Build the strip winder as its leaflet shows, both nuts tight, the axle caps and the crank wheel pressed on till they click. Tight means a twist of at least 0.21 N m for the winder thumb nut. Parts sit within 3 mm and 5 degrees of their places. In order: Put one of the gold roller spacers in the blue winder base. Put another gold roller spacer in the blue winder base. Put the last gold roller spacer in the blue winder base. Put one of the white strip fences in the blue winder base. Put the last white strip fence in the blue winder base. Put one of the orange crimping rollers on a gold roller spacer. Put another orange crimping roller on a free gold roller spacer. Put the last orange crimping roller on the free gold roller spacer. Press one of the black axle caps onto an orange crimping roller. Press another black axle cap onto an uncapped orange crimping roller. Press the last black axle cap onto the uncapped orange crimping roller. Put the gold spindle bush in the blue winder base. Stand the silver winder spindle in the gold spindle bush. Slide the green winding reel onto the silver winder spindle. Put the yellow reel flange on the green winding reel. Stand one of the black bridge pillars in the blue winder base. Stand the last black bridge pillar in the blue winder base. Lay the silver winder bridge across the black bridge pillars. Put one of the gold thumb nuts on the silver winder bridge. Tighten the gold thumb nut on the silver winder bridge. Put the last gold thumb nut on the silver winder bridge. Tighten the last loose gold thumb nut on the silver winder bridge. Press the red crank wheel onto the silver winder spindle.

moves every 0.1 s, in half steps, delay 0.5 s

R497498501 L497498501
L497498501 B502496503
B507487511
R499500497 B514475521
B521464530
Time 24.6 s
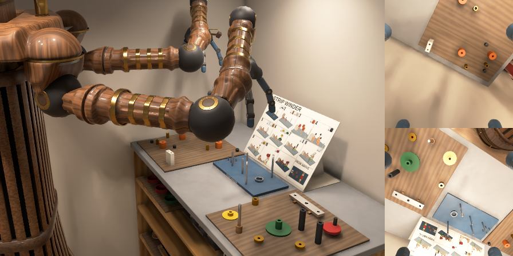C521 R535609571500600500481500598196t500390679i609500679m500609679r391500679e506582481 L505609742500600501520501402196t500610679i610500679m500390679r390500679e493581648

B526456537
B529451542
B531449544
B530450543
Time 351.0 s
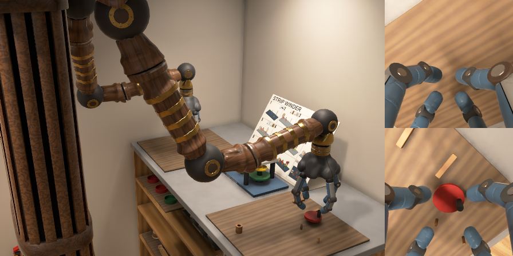C521 R598685556499600500535500406073t500454679i547500679m500547679r453500679e504626512 L490679697501600501425501434033t500526678i527500679m500474678r473500679e392623665

R498508499t500502500i499500500m500499500r501500500
Rt500507498i489500497m500489497r511500497
Rt500502500i498500500m500498500r502500500
Rt500503501i497500501m500496501r503500501
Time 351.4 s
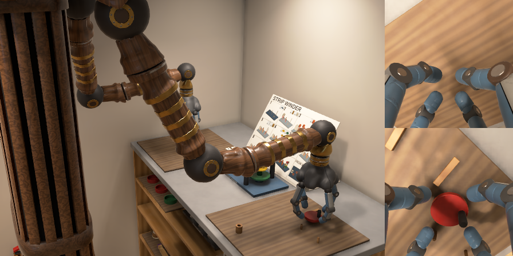C521 R597694556499600500535500406073t500454679i547500679m500547679r453500679e503626512 L490679697501600501425501434033t500526678i527500679m500474678r473500679e392623665

Rt500502501i498500501m500498501r501500501
Rt500501500i499500500m500499500r501500500
Rt500511496i485500494m500484494r516500494
R498488499t500516493i478500490m500477489r523500490
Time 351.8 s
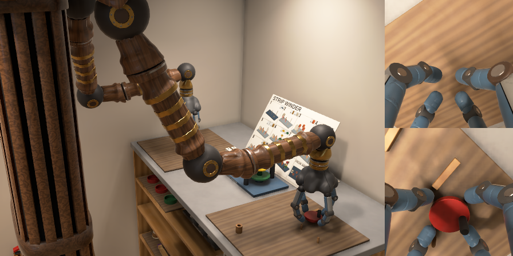C521 R597697556499600500535500406065t500458679i543500679m500542679r457500679e503627512 L490679697501600501425501434033t500526678i527500679m500474678r473500679e392623665

R497474500i479500491m500478490r521500491
R489458517500506500500t500513494i481500492m500480491r518500492
R480446538500514500500t500512495i482500493m500482492
R468446559500516500500r517500493
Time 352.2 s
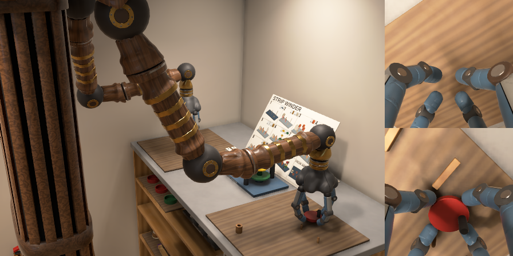C521 R597697556500600500535500406056t500462679i538500679m500537679r462500679e503627512 L490679697501600501425501434033t500526678i527500679m500474678r473500679e392623665

R460452576500516500500i483500493
R457460583499516502500m500483493
R455464585500516503500t500511495r516500493
R455468585502516501500i484500493
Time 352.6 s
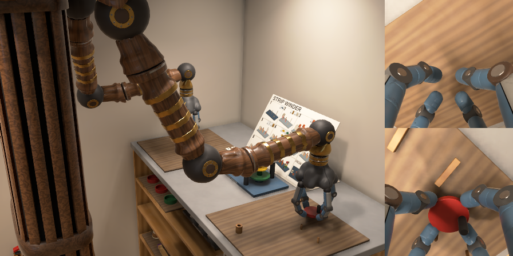C521 R597692558500600500534500406051t500464678i536500678m500535678r465500678e502627513 L490679697501600501425501434033t500526678i527500679m500474678r473500679e392623665

R455470585502516501500e509490530
R454470586502516501500e512488533
R454470586500516500500e510486539
R454470586500516500500e509484543
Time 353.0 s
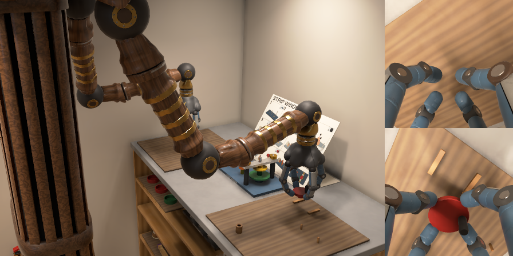C521 R589681573500600500522500402051t500464678i536500678m500535678r465500678e501626518 L490679697501600501425501434033t500526678i527500679m500474678r473500679e392623665

R455470585502516501500
R458472582502516501500
R459472577502516501500
R463480565502516501500
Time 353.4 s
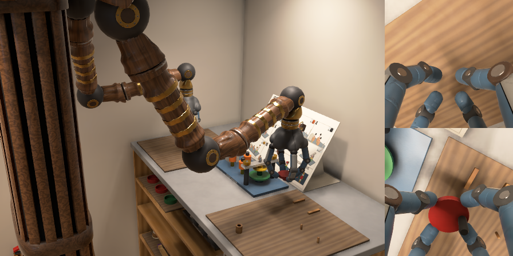C521 R579675593500600500509500400051t500464678i536500678m500535678r465500678e502625525 L490679697501600501425501434033t500526678i527500679m500474678r473500679e392623665

R470488553501514498500
R479500532501512498500
R490504515503510500500
R498504503502506501500
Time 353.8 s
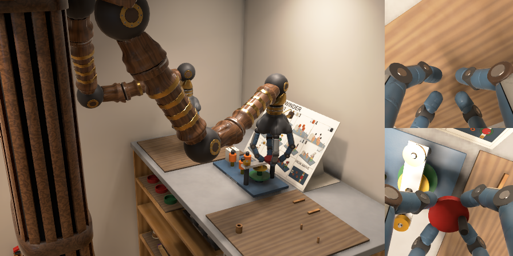C521 R570668612500600500496500400051t500464678i536500678m500535678r465500678e503622535 L490679697501600501425501434033t500526678i527500679m500474678r473500679e392623665

hold
hold
hold
R498504496501496498500
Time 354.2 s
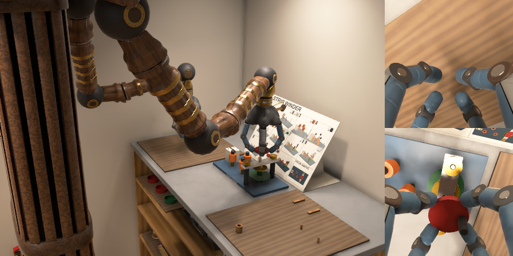C521 R563666625500600500485500401051t500464678i536500678m500535678r465500678e503619542 L490679697501600501425501434033t500526678i527500679m500474678r473500679e392623665

R498510496501494498500
R500514497
R500514497
R500514497
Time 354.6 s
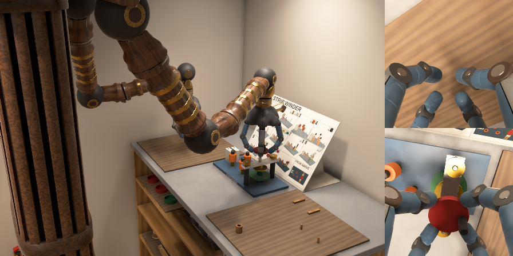C521 R563667625500600500483500402051t500464678i536500678m500535678r465500678e503619542 L490679697501600501425501434033t500526678i527500679m500474678r473500679e392623665

R500514497
R500516497
R498516496
R498512496
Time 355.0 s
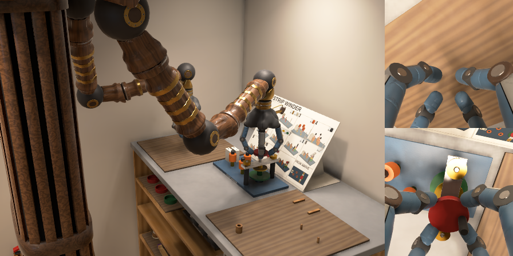C521 R563670625500600501485501401051t500464678i536500678m500535678r465500678e503619542 L490679697501600501425501434033t500526678i527500679m500474678r473500679e392623665

R500514497t500512495i483500492m501482492r517500493
hold
Rt500513495i481500492m501480492r518500493
R500506497i480500492m501480491r519500492
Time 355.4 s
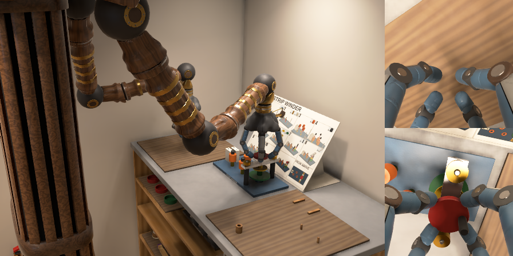C521 R563673626500600501485501401051t500464678i536500678m500535678r465500677e502620542 L490679697501600501425501434033t500526678i527500679m500474678r473500679e392623665

R498498496t500514494m501479491r520500492
R498498496
hold
Rt500513495i481500492m501480492r519500492
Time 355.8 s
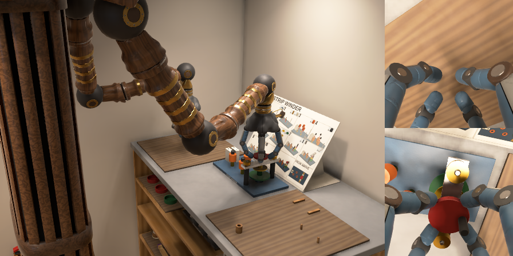C521 R563673626500600501485501401051t500464678i536500677m500535678r465500677e502620542 L490679697501600501425501434033t500526678i527500679m500474678r473500679e392623665

hold
Rt500510496i486500494m501486494r513500494
R500498497t500503498i495500498m500495498r505500498
Rt500499500i501500500m500501500r499500500
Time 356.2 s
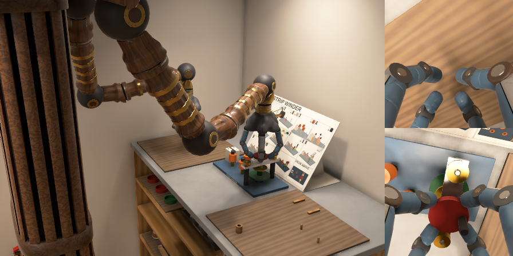C521 R563673626500600501485501401051t500464678i536500678m500535678r465500677e502620542 L490679697501600501425501434033t500526678i527500679m500474678r473500679e392623665

Rt500499500i501500500m500501500r499500500
Rt500498500i501500500m500502500r499500500
Rt500498500i502500500r498500500
R498496499t500494500i506500500m500507500r494500500
R498488499t500493500i508500500m500508500r491500500
R501476496r493500501
R507466485t500497501i504500501e515494497
R516462474m500502501r498500501
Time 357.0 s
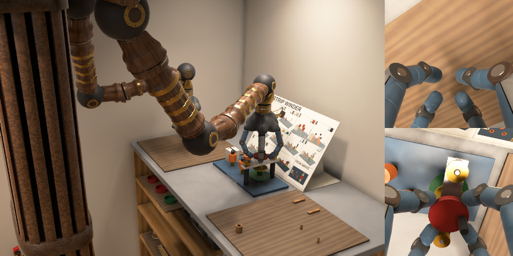C521 R563673625500600501485501401056t500462678i538500678m500538678r463500678e502620542 L490679697501600501425501434033t500526678i527500679m500474678r473500679e392623665

R527470450
R535486428t500499500m500501500
R530502411
R519510403
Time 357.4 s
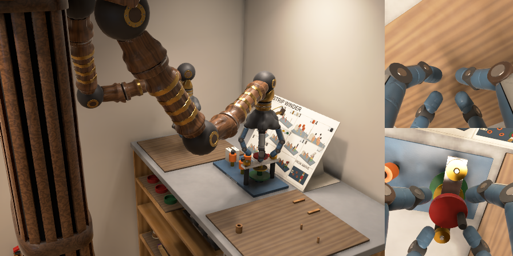C521 R563670625500600501485501401071t500455678i545500678m500545678r455500678e502620542 L490679697501600501425501434033t500526678i527500679m500474678r473500679e392623665

R509514399
R497514401
R488514403
R481514403
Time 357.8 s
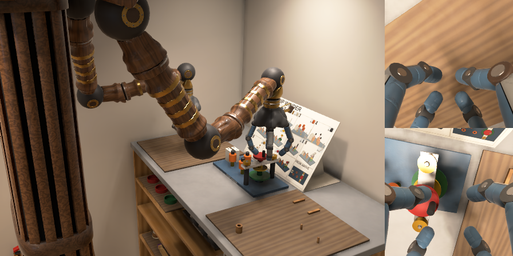C521 R570665613500600501485501401073t500453679i547500679m500546679r454500679e504621537 L490679697501600501425501434033t500526678i527500679m500474678r473500679e392623665

R474516405
R468518408
R465520413
R464520420
